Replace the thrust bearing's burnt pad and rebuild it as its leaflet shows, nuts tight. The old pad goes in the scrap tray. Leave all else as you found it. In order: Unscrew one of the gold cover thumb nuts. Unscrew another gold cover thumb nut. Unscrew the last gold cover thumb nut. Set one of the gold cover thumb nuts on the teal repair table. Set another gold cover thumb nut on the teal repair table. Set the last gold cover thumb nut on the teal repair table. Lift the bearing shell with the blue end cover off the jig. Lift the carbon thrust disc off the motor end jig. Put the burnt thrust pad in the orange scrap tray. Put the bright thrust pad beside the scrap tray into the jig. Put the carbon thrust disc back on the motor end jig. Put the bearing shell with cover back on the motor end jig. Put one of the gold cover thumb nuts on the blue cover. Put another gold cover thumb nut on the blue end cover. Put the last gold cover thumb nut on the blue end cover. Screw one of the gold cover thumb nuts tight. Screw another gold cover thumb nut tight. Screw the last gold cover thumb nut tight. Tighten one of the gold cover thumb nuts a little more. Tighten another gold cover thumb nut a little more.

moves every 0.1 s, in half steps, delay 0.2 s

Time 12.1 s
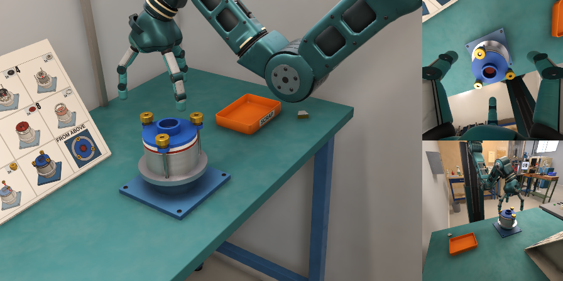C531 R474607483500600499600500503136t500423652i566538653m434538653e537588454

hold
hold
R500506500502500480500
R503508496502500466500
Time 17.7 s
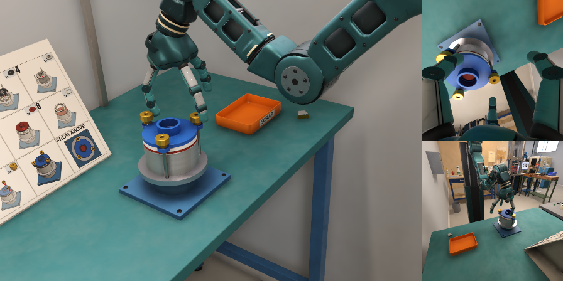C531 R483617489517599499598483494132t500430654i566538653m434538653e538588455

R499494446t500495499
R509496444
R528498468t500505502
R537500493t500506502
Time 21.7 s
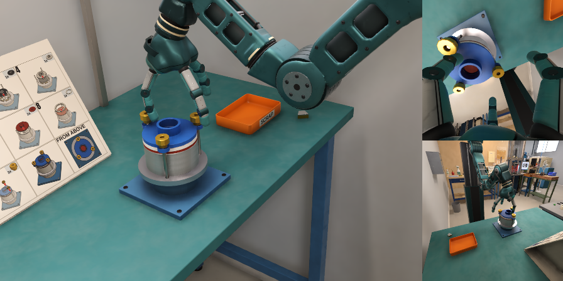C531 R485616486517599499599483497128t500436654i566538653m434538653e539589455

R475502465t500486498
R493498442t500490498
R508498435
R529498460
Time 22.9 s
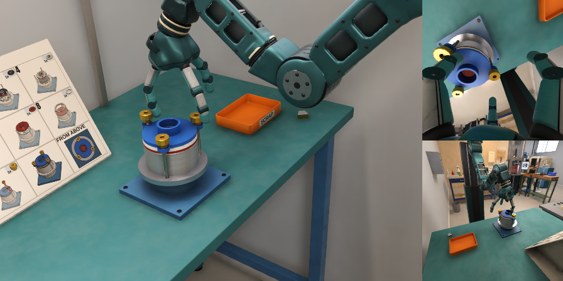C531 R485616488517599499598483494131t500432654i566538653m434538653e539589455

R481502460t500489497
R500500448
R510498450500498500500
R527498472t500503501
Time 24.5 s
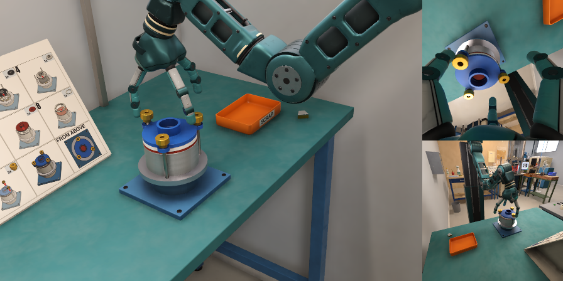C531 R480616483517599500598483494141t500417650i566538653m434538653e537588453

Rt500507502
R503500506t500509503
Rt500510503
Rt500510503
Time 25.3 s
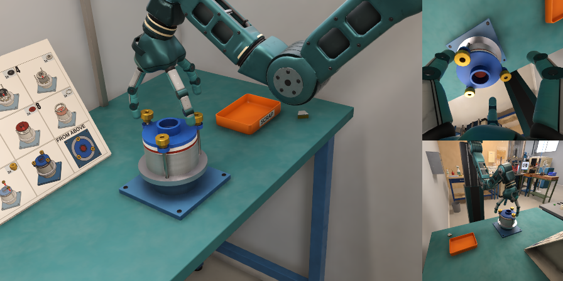C531 R478616484517599499598483494136t500423653i566538653m434538653e536587453

R502468488
R521468459t500495499
R532476432t500493499
R538486417t500494499
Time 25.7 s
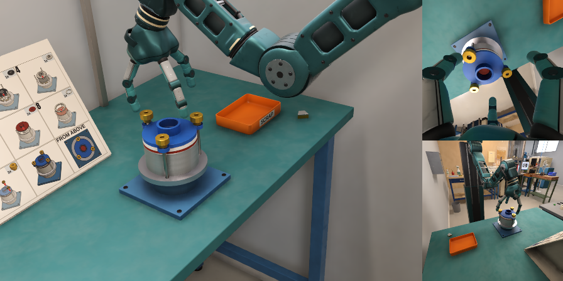C531 R478610481517599499598483494132t500430654i566538653m434538653e534586453

R538504413t500497499
R532526419
R523542439
R512546470
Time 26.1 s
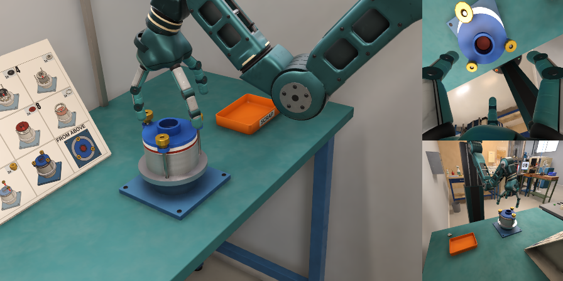C531 R485611464516599500598484494136t500424653i566538653m434538653e539593443

R509538493
R518520502
R525504493
R525498477
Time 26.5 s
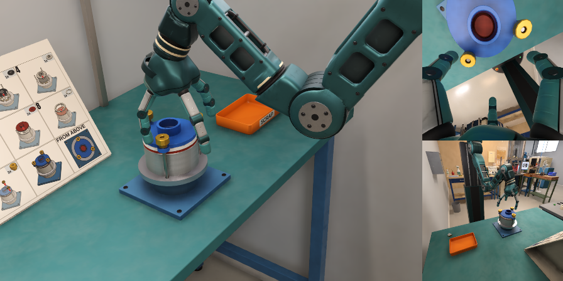C531 R489618460517599499598483494138t500421652i566538653m434538653e545597439

R529498470
R536496479t500507502
R534496502
R519500526t500505501
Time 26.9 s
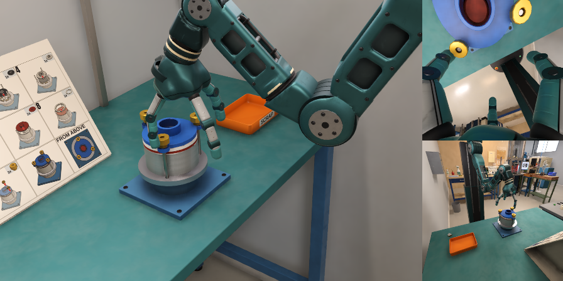C531 R494618455517599500598483494137t500422652i566538653m434538653e549600437

R503502540t500500499
R494502549t500497499
R481502545t500493499
R463502527t500490499
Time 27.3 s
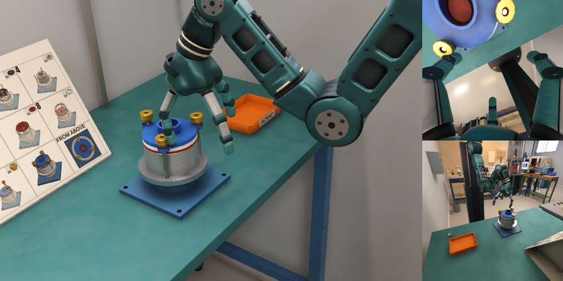C531 R497617462517599499598483494131t500431654i566538653m434538653e550600440

R460502501t500489498
R474498473t500489498
R492498455t500492498
R503500445t500497499
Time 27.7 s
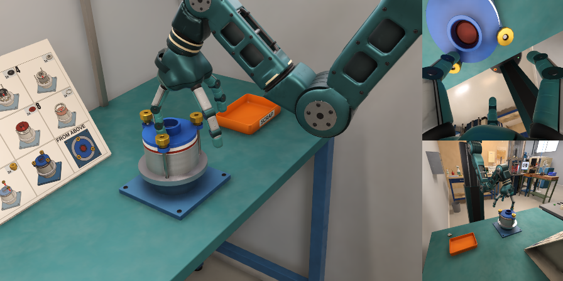C531 R491618463517599499598483492140t500417651i566538653m434538653e546598441

R519500455t500503501
R534500478t500506502
R535500506t500506501
R520502528t500506501
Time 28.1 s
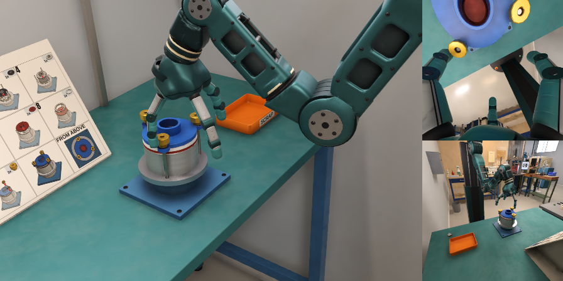C531 R494617455517599500598483494140t500417651i566538653m434538653e549600437

R501502542t500505501
R491502554t500503501
R478504549t500497499
R462504531t500492498
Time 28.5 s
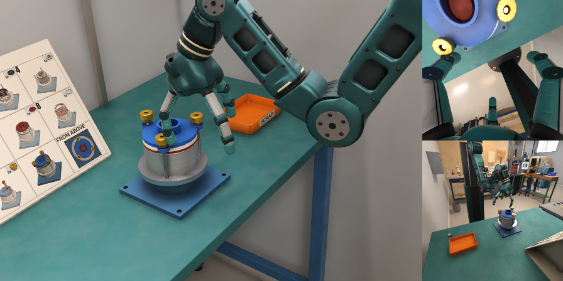C531 R497617461517599499599483495131t500431654i566538653m434538653e550600440

R460502503t500491498
R474498473t500492498
R494496454t500494499
R504496449
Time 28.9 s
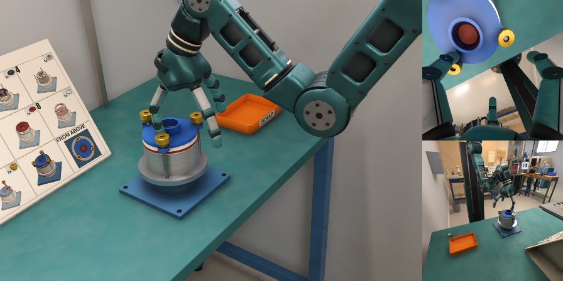C531 R491618464517599499598483493137t500422652i566538653m434538653e546598441

R517498460t500504501
R532500478t500507502
R535500504t500507502
R522502528t500507502
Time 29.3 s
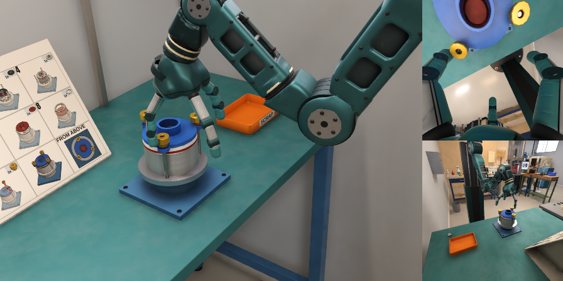C531 R493617456517599500598483494140t500418651i566538653m434538653e548600437

R505500542t500506502
R497500557
R485500558
R466500538t500493499
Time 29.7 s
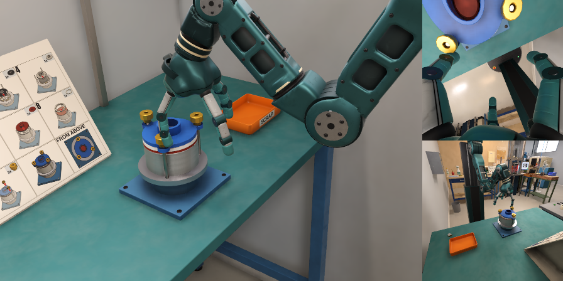C531 R496617460517599499599483497131t500432654i566538653m434538653e550600440

R461500507t500491498
R474498473t500492498
R493496461
R502496469
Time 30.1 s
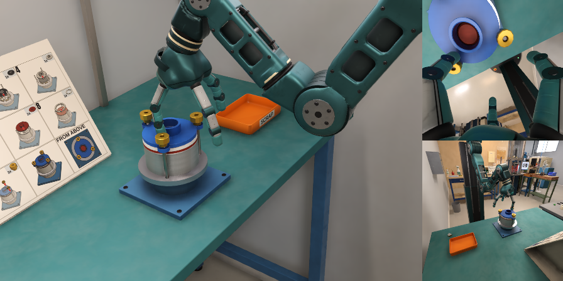C531 R491617464517599499598483493137t500423653i566538653m434538653e546598441

Rt500504501
Rt500507502
R506500501t500509502
R507500493t500511503
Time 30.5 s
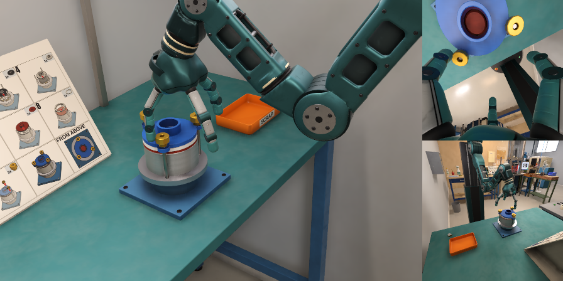C531 R490617460517599499598483493141t500416650i566538653m434538653e546598440

R509500477t500512503
R518500468t500513503
R535498477t500514503
R541500503t500512503
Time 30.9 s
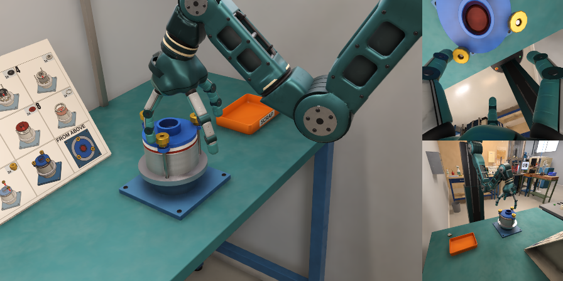C531 R491617457517599499598483494139t500419651i566538653m434538653e547599438

R526502527t500507501
R505504540t500497500
R493504543t500493499
R482502534t500492499
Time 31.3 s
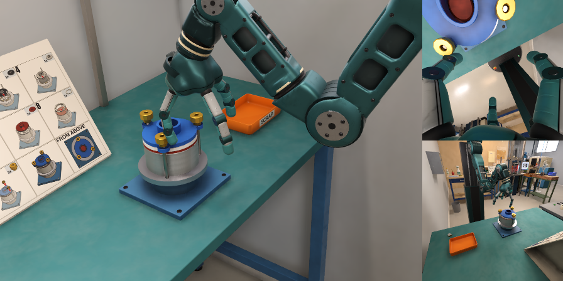C531 R497617460517599499598483494131t500431654i566538653m434538653e550600439

R466502518t500490498
R463502497t500490498
R474502473t500489497
R491500457t500492497
